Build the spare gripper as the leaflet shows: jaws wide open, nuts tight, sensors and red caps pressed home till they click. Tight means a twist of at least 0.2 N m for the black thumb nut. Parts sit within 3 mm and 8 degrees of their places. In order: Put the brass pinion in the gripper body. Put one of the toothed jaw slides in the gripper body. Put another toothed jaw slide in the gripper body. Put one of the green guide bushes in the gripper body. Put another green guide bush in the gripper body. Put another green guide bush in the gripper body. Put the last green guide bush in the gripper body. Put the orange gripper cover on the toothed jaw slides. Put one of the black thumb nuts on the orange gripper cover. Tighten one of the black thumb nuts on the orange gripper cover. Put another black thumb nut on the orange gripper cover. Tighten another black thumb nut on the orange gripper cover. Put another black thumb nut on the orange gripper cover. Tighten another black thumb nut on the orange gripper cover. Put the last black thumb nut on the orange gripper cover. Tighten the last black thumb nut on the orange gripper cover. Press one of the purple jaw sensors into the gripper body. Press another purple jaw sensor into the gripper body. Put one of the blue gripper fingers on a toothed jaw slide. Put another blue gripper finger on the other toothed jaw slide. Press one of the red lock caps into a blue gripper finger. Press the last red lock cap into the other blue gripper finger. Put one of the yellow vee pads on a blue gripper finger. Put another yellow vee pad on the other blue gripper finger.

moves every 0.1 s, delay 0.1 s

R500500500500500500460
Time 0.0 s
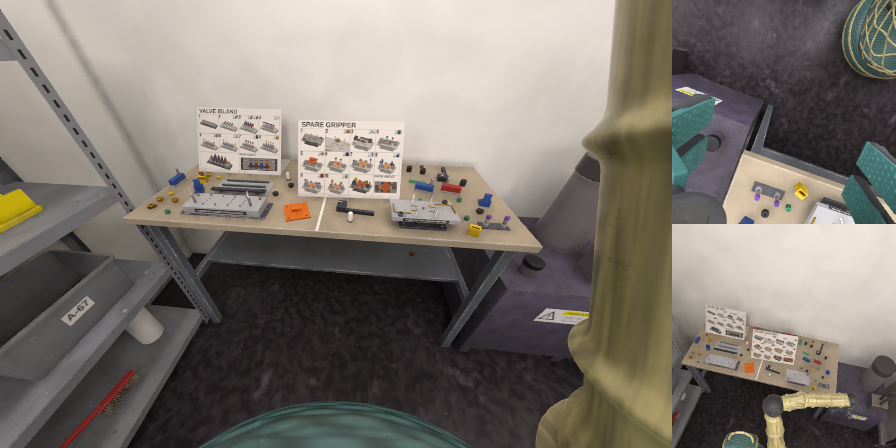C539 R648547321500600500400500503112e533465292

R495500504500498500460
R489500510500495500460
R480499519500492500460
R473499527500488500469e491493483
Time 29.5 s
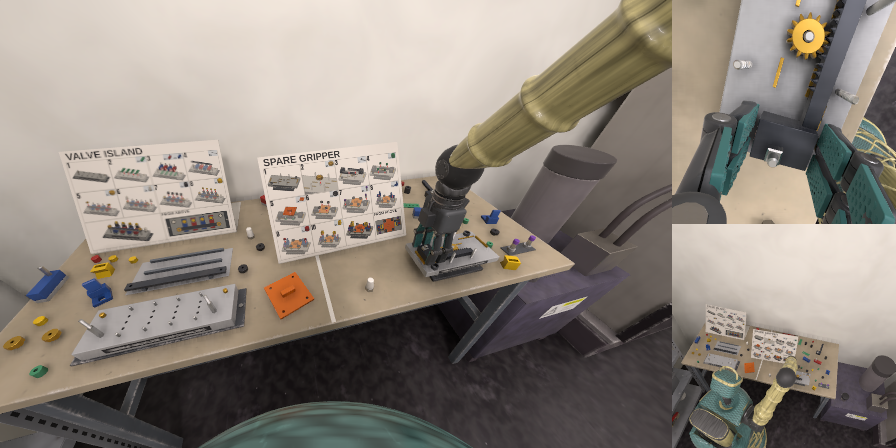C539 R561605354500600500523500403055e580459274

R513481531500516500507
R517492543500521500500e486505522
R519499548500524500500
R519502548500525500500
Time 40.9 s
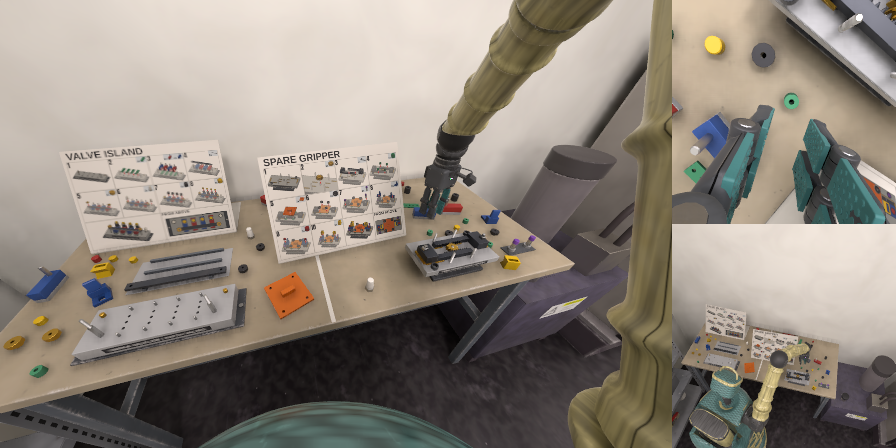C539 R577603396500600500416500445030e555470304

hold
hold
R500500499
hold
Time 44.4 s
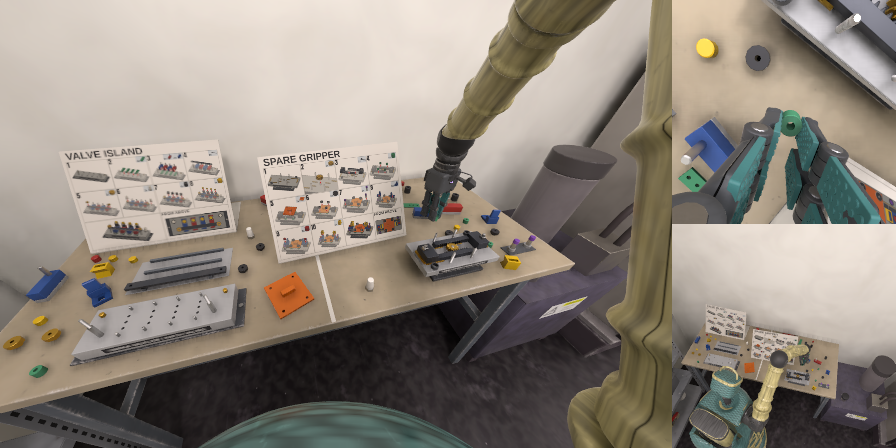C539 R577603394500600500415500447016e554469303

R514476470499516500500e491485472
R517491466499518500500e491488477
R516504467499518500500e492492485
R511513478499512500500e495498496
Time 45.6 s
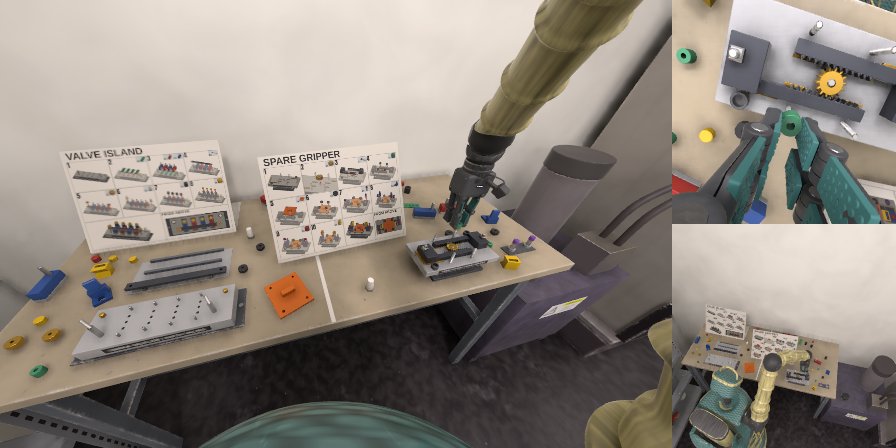C539 R586597376500600500403500477016e550462291

R500512501
R499514500
R499516499
R500516500
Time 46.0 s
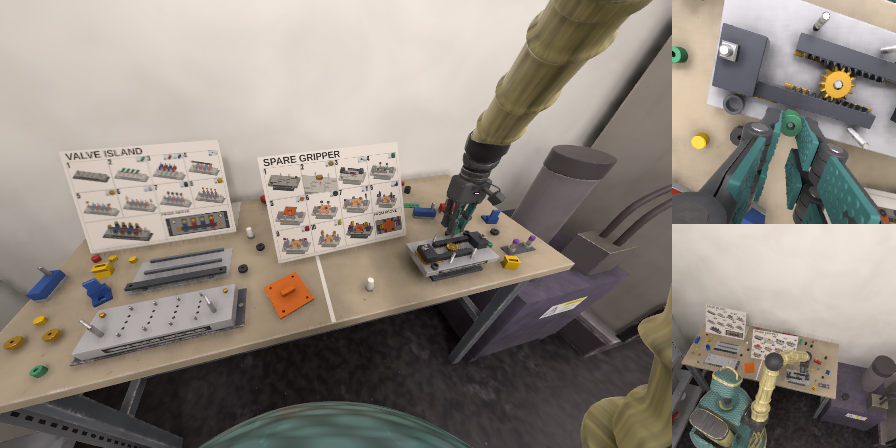C539 R586603376500600500403500477016e551464294

R500513500
R500508500
R500503500
hold
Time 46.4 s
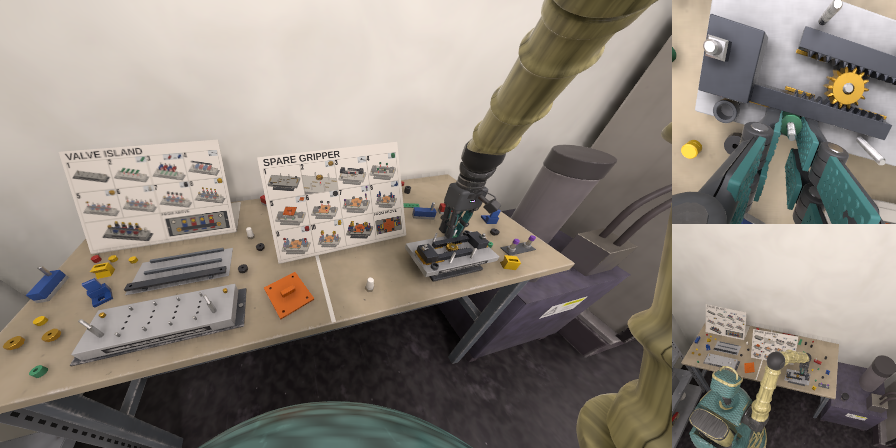C539 R586608376500600500403500477016e553466297

hold
R500501500500500500510
R500501500500500500508
R500501500
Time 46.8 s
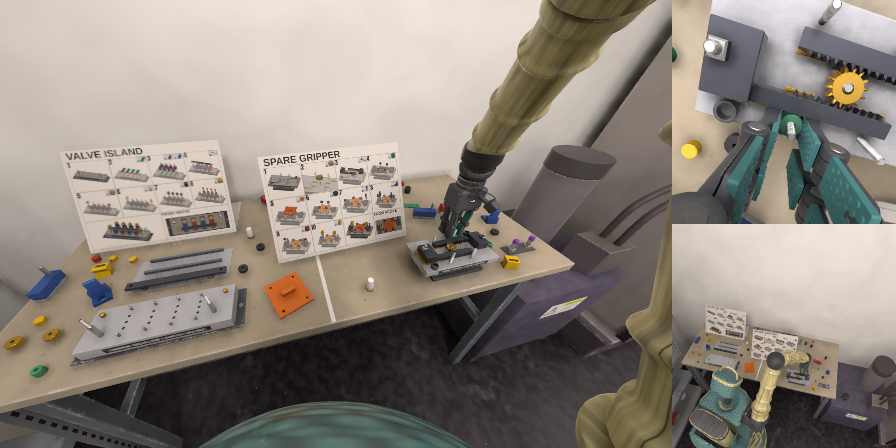C539 R586608376500600500403500477024e553466297

hold
hold
hold
R500491500
R501481500
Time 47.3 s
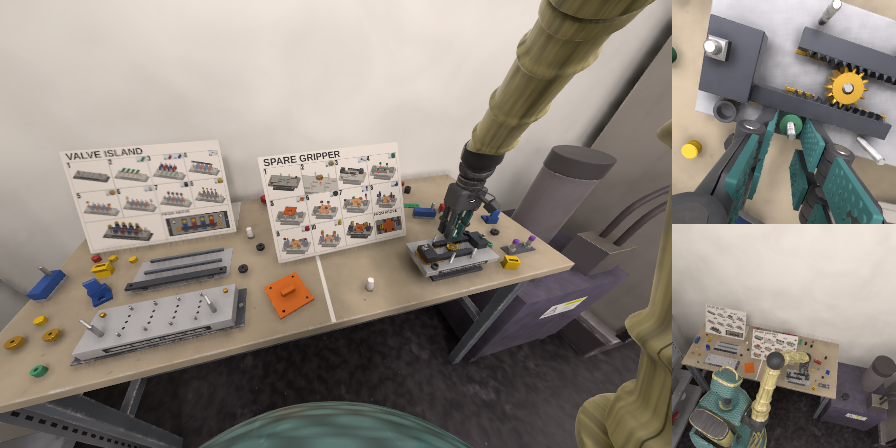C539 R586608376500600500403500477024e552466297

R504470500
R511467501500500500506
R526480503e511497495
R540497505e522504508
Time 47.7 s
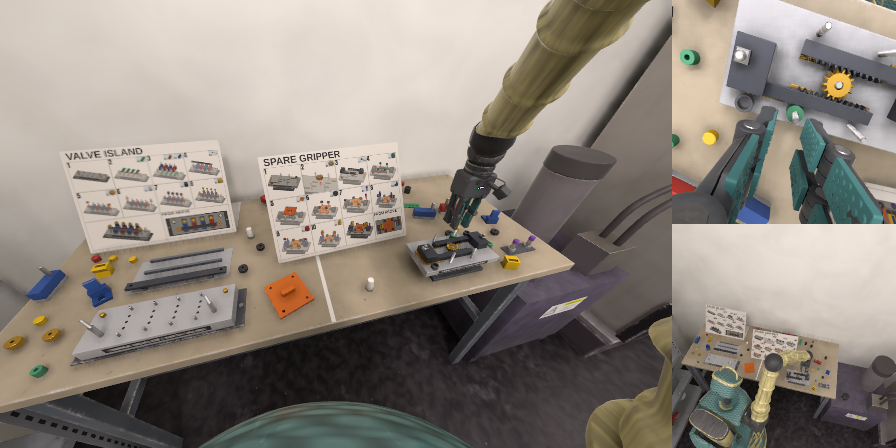C539 R589596376500600500403500477027e553463291

R546509507e530508514
R546513507e532510515
R542513505e529511514
R536512504e525510512
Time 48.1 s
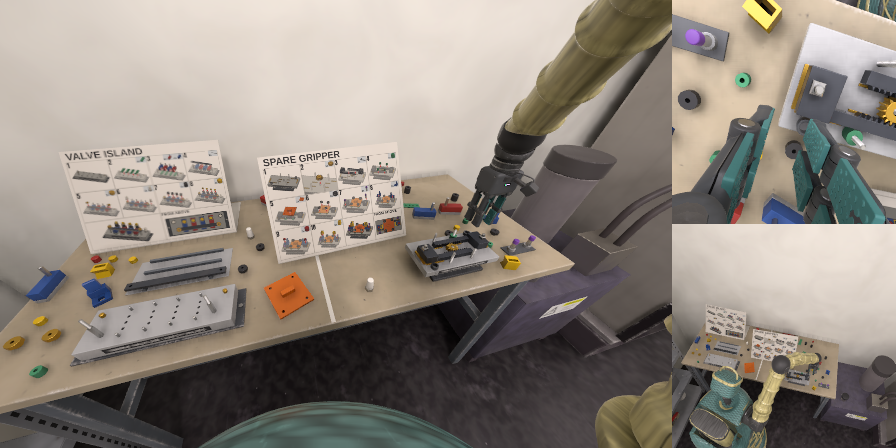C539 R607598378499600500403499477030e564465295

R527509503e517507509
R517505502
R507502501
hold
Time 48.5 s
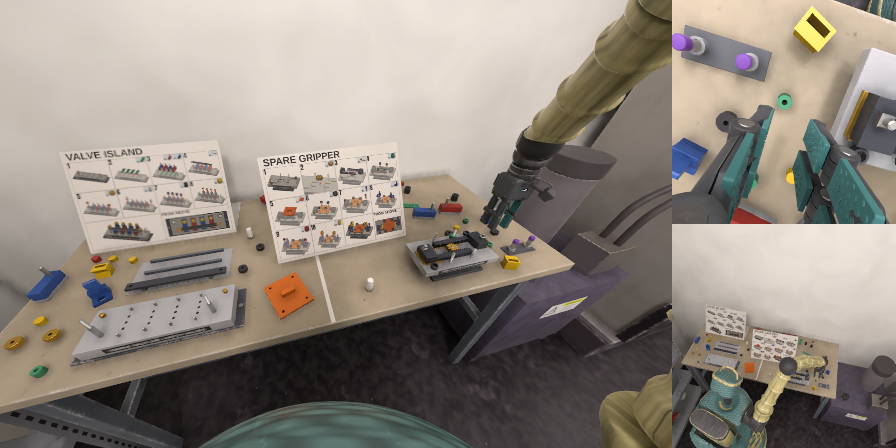C539 R620603380500600500403499477030e573469299

hold
hold
R500508500
R500518500
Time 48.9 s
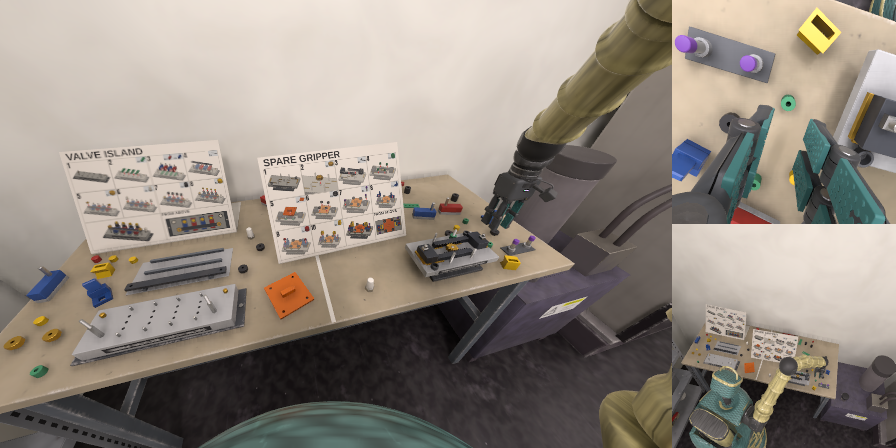C539 R620603380500600500403500477030e573469299

R499526500
R499530500
R499526500
R499521500
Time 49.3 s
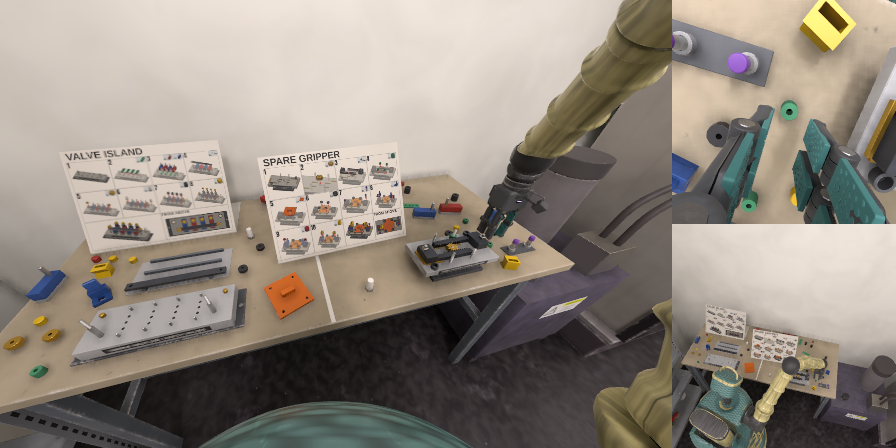C539 R620613380500600500403500477030e576473304

R500514500
R500509499
R500504500
hold
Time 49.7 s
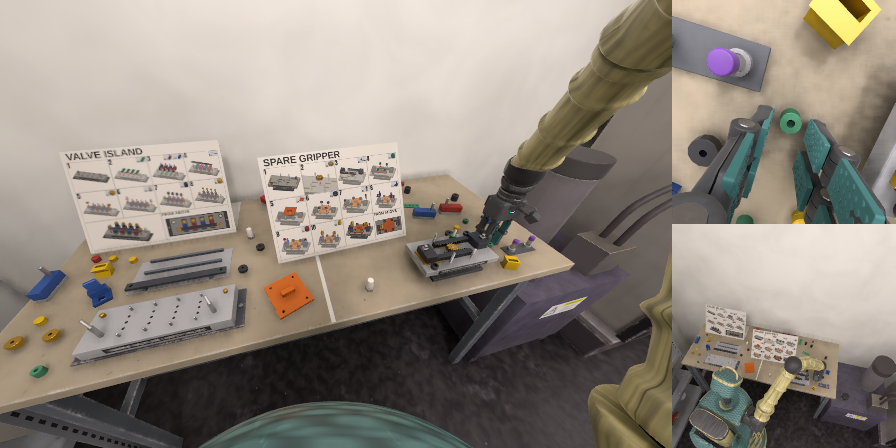C539 R620620380500600500403500477030e578476308

hold
R499499499500500500470
hold
hold
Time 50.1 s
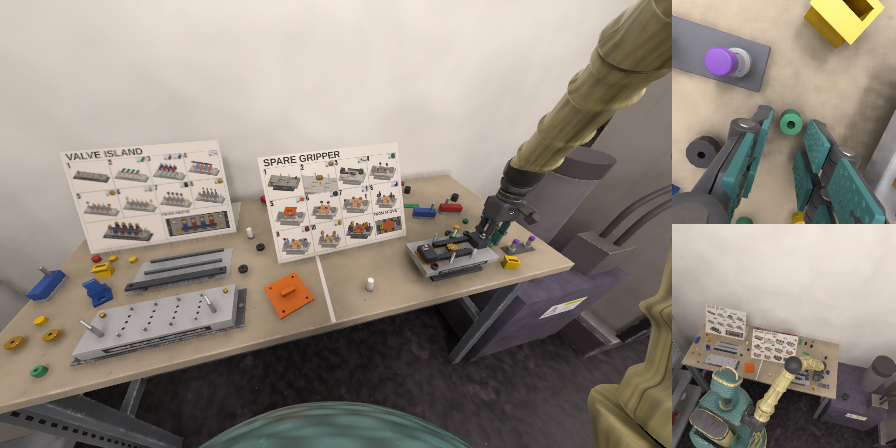C539 R620621380500600500403500477029e578476308

hold
R500500500
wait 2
R500488500
R499474500
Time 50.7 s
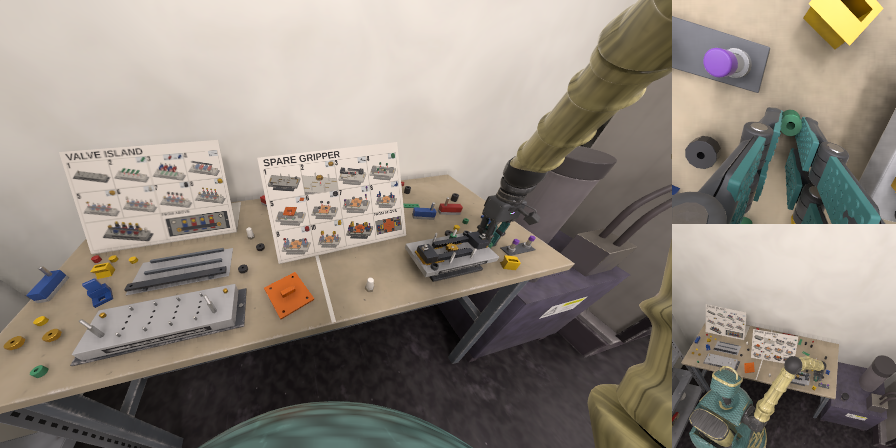C539 R620621380500600500403500477016e578476308

R496460499
R490454498e480482477
R475459496
R460469494
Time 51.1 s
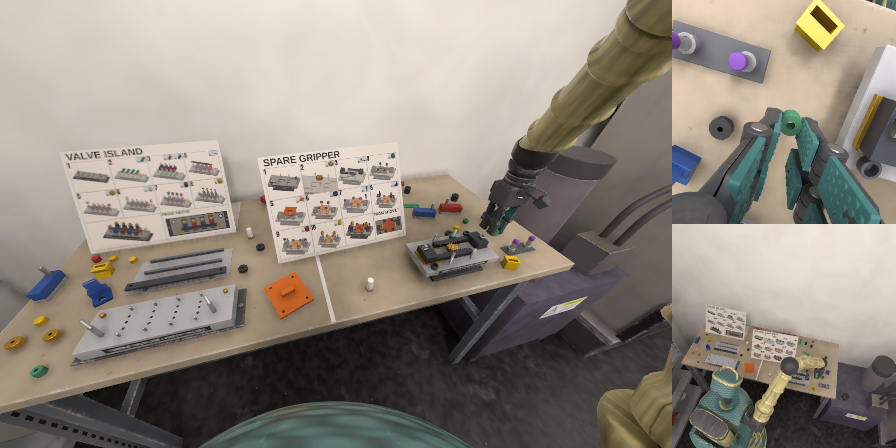C539 R618605380500600501403500477016e573469300

R451481492
R447490490
R446494491
R446495491e464493486
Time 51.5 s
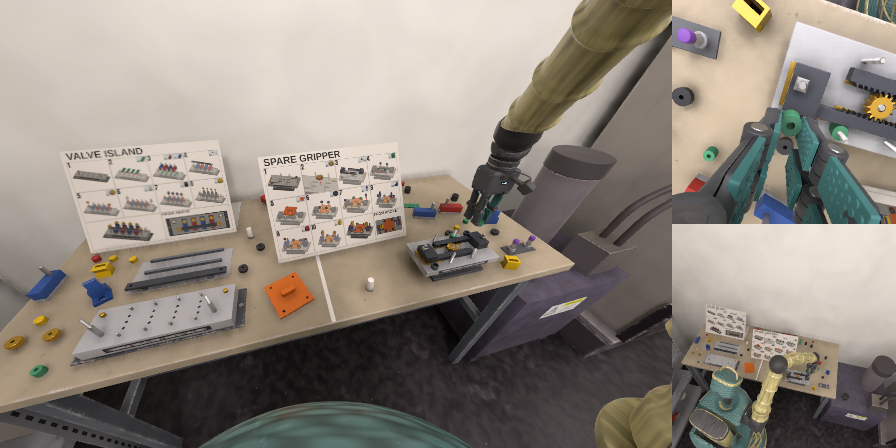C539 R598595377501600500403501477016e558463291

R446496491
R450497492
R465504494
R481510496
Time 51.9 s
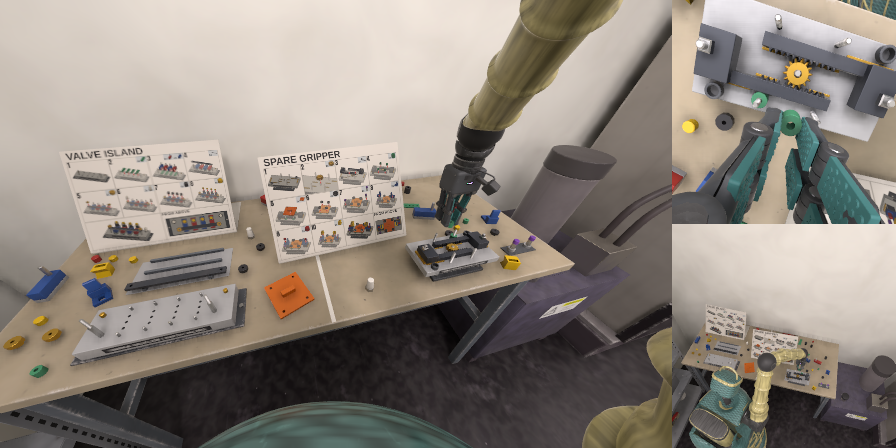C539 R576593373501600500403501477016e542461286

R492510499
R497505501
hold
hold
